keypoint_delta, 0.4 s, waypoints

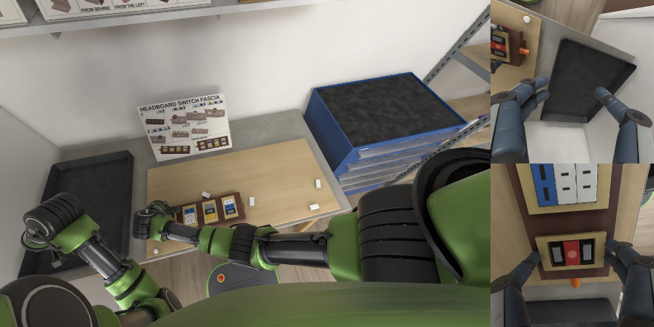R -332 856 226, 1 100 1, 25 0 -97, 96, tips 0 -57 146, 12 56 147, -12 56 147. L -522 631 114, -22 97 11, -86 -14 -48, 70, tips 0 44 146, 12 -43 146, -12 -43 147. Base. Head -14 59. Camera 922, 0 86 51, 100 0 0

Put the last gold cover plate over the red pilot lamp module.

R501500501498500507500499491t500495500i500504500m500504500 L500500501496499496504501500t500500500i500500501m500500500 B500500500 E501500
